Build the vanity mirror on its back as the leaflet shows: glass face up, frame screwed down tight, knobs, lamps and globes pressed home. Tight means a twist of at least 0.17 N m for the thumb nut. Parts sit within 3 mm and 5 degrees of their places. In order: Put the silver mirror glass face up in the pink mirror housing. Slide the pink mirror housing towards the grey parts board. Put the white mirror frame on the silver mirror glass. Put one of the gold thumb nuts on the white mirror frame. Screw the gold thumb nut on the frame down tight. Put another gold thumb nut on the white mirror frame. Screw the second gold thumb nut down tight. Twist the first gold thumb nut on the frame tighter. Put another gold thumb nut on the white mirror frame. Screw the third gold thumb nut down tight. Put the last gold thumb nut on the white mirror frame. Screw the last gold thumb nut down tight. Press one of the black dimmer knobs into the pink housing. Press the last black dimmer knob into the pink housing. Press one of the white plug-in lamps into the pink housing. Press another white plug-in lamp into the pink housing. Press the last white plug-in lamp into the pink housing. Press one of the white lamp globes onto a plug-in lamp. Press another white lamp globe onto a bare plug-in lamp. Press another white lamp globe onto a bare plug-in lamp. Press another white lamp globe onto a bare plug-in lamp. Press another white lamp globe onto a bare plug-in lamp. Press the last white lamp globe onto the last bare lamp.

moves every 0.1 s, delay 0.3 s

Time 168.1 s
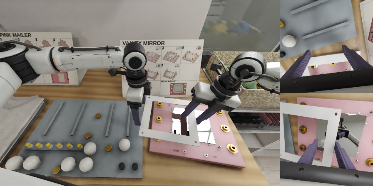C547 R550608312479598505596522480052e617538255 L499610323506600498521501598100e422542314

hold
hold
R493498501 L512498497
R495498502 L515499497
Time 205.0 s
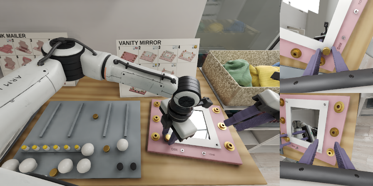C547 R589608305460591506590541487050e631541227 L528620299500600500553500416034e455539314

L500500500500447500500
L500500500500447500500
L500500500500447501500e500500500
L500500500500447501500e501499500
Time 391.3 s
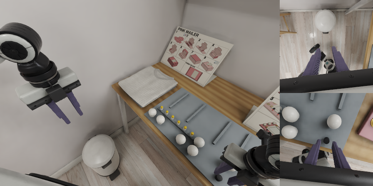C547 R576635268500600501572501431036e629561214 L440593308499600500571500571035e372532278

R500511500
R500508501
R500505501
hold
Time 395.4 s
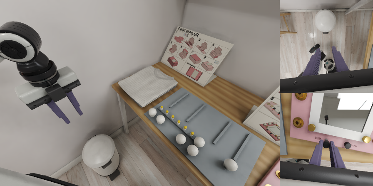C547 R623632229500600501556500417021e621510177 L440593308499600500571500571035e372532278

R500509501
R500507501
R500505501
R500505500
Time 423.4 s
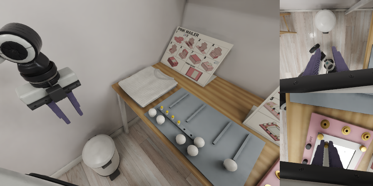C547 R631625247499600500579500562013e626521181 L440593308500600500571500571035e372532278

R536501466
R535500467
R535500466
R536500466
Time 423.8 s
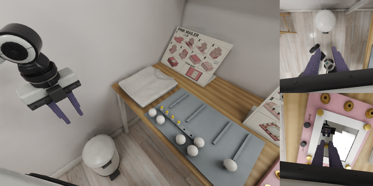C547 R646625231499600500579500562013e622514175 L440593308500600500571500571035e372532278

R535501467
R532504470
R526506475e503512499
R515508486
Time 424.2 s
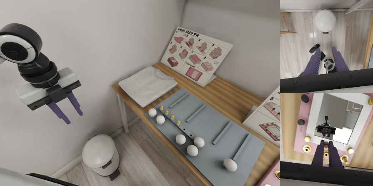C547 R662625216499600500579500562013e620513172 L440593308500600500571500571035e372532278

R505509496
R501506499
hold
hold
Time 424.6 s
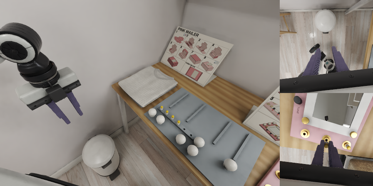C547 R673627206499600501579500562013e621517172 L440593308500600500571500571035e372532278

R499503501
R500506501
R500509500
R500511500
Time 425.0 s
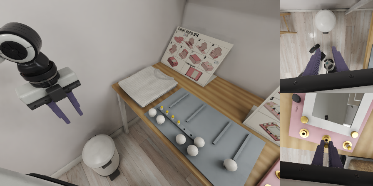C547 R673629205500600500579500562013e622518172 L440593308500600500571500571035e372532278

R500510500
R500508499
R500506500
R500505500
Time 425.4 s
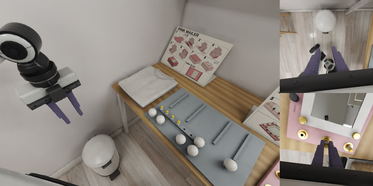C547 R673633206499600500579500562013e622519173 L440593308499600500571500571035e372532278

R500504500
R500503501
hold
hold
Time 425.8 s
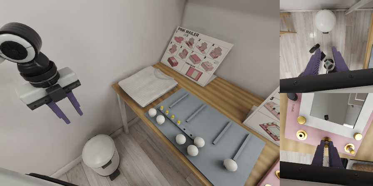C547 R673636205500600500579500562013e623521174 L440593308499600500571500571035e372532278

hold
R500501500
R500502500
R500504501
R500505501
R500505501
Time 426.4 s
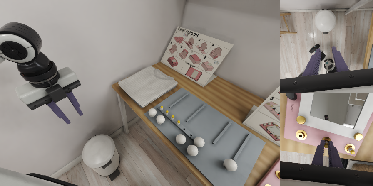C547 R673636205500600500579500562013e624521175 L440593308499600500571500571035e372532278

R500505501
R500506501
R500507501
hold
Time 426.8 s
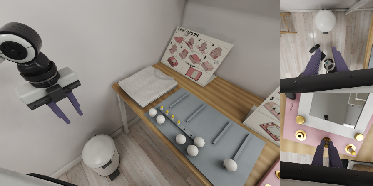C547 R673637205500600500579500562013e624522175 L440593308500600500571500571035e372532278

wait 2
R499505501
R499504501
R499502501
R499500501
hold
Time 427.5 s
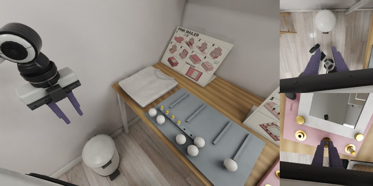C547 R673637205500600500579500562013e624522175 L440593308500600500571500571035e372532278

R500499501
hold
hold
R499499501500500500517
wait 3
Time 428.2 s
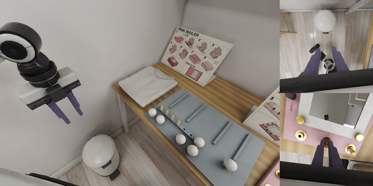C547 R673637205500600500579500562013e624521175 L440593308499600500571500571035e372532278

hold
hold
R501497499
R500491500
R499485501
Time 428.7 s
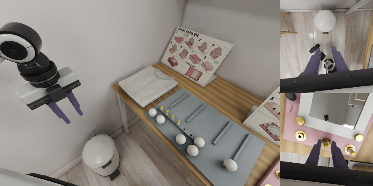C547 R673637206500600500579500562030e624521175 L440593308499600500571500571035e372532278

R497479503
R489480511
R476487523
R467494531
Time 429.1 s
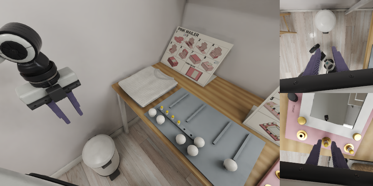C547 R672632206500600500579500562030e622518173 L440593308499600500571500571035e372532278

R464498533e499496501
R463500534
R464500535501500501500
R464500534
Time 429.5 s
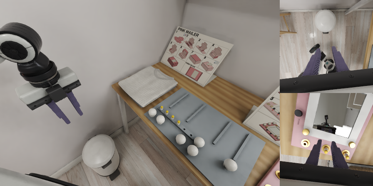C547 R661627217500600500579500562030e621514173 L440593308499600500571500571035e372532278

R465500534
R465500534
R464501534
R465501533
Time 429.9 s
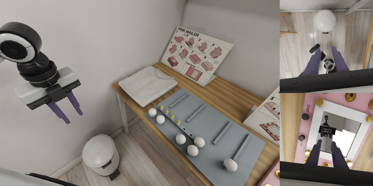C547 R646627232500600500579500562030e623515176 L440593308499600500571500571035e372532278

R465501533
R464501533
R464501533
R464500534
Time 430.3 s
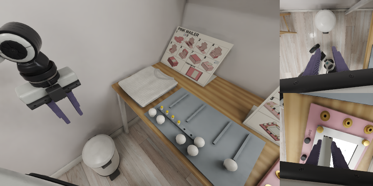C547 R630627247500600500579500562030e628523183 L440593308499600500571500571035e372532278

R465499534
R465499534
R465500534e501536538
R465500535
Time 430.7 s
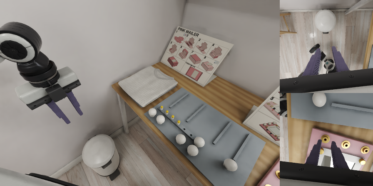C547 R614627262499600500579500562030e632538194 L440593308499600500571500571035e372532278

R465500535
R464501534
R465500534
R465500534
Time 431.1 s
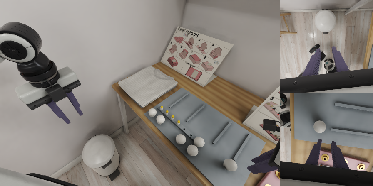C547 R601627276499600500579500562030e632550208 L440593308499600500571500571035e372532278

R465500534
R464500534
R464500534
R464500533
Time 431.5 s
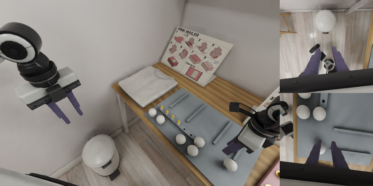C547 R583627293499600500579501562030e623565233 L440593308499600500571500571035e372532278

R465500533
R465500534
R464501534
R466502531
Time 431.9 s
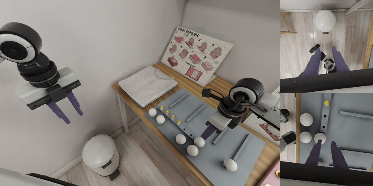C547 R568627308499600500579501562030e611569251 L440593308499600500571500571035e372532278

R470505528
R480508520
R492509509
R499508502
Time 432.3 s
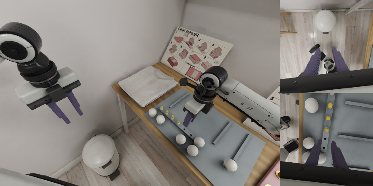C547 R554627321499600499579501562030e600569263 L440593308499600500571500571035e372532278

hold
hold
hold
R501504500
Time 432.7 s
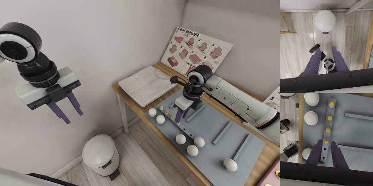C547 R549631327499600500579501562030e594570267 L440593308499600500571500571035e372532278

R501508500
R500511500
R500512500
R500513499
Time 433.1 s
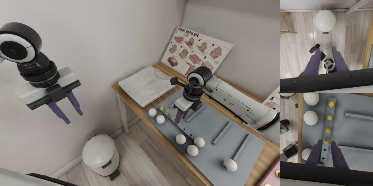C547 R549633327499600500579500562030e594571266 L440593308499600500571500571035e372532278

R500513499
R500510500
R500506500
R500503500
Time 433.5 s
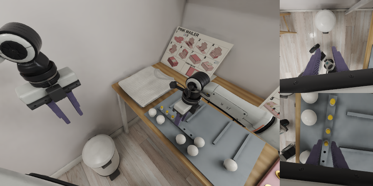C547 R549638326499600500579500562030e594573265 L440593308499600500571500571035e372532278

hold
hold
R500500501500500500470
hold
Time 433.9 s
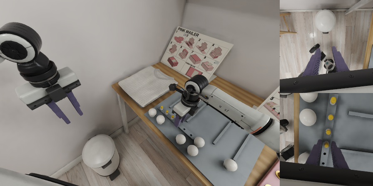C547 R549640326499600500579500562030e594573265 L440593308499600500571500571035e372532278

hold
hold
hold
hold
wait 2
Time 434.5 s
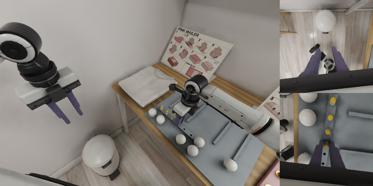C547 R549640327499600500579500562014e593573265 L440593308499600500571500571035e372532278

R500494500
R501487500
R501479500
R501475499
R503473496
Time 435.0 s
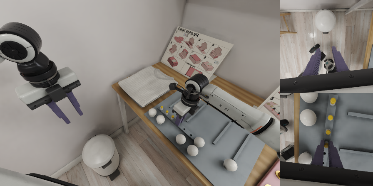C547 R549638327499600501579500562013e594573265 L440593308499600500571500571035e372532278

R509475490
R520484478
R529494468
R533499464
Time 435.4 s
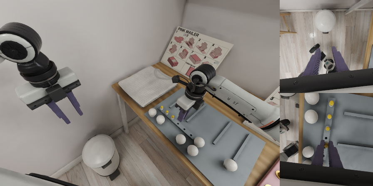C547 R551626324499600501579500562013e598568265 L440593308500600500571500571035e372532278

R534500463
R534500462
R534500462
R534501461
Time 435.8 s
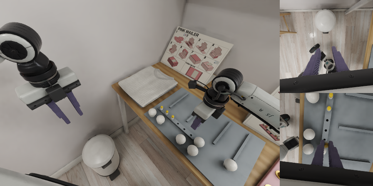C547 R563624312499600501579500562013e609568255 L440593308500600500571500571035e372532278

R534500461
R534500462
R534500463
R535500463
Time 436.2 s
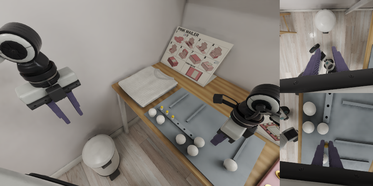C547 R580624292499600501579500562013e625563231 L440593308500600500571500571035e372532277

R534500463
R533500462
R533500462
R532500462
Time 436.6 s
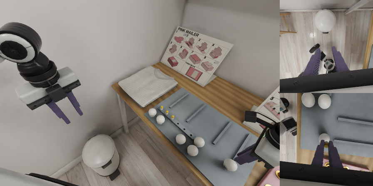C547 R595624275499600501579500562013e632551209 L440593308500600500571500571035e372532278

R530500461
R530500460
R530500460
R530500460
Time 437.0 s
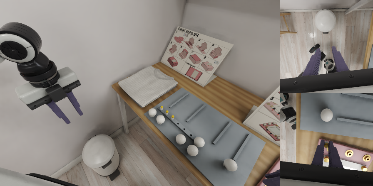C547 R607624260499600501579500562013e632537194 L440593308500600500571500571035e372532278

R530500459
R530500459
R530500459
R530500459e484484482
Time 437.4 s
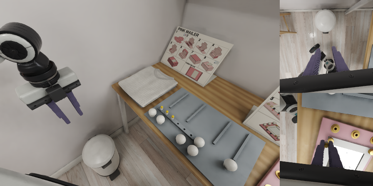C547 R622624240499600501579500562013e623514177 L440593308500600500571500571035e372532278

R531500459e485489483
R530501459e487492486
R529501459e488495487
R529500459e490498488
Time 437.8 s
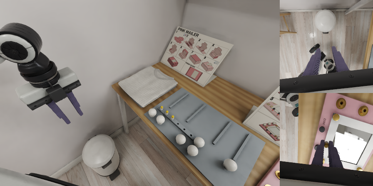C547 R635625221499600501579500562013e615506169 L440593308500600500571500571035e372532278

R530500460e492502488
R527503463
R522506469499500499500
R513509483
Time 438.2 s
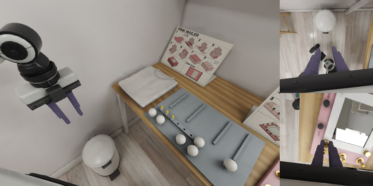C547 R646625205499600501579500562013e611505165 L440593308500600500571500571035e372532278

R504510495
R500506499
hold
R500500500
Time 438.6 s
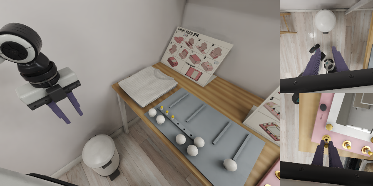C547 R654628195500600501579500562013e610508162 L440593308500600500571500571035e372532278

hold
hold
R500503501
R500506501
R501509501
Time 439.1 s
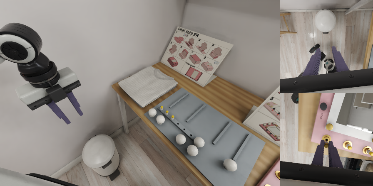C547 R654629194500600500579500562013e611508162 L440593308499600500571500571035e372532278

R501510501
R501509500
R500508500
R500506500
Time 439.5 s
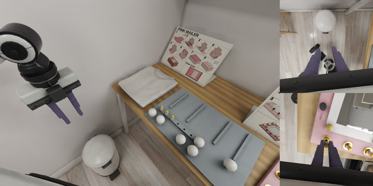C547 R654631195500600500579500562013e613509163 L440593308499600500571500571035e372532278

R500504500
R500504500
hold
R501502501
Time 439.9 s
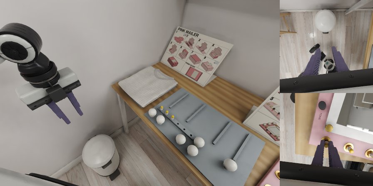C547 R654635195500600500579500562013e614511165 L440593308499600500571500571035e372532278

hold
R501501501501500500500
hold
hold
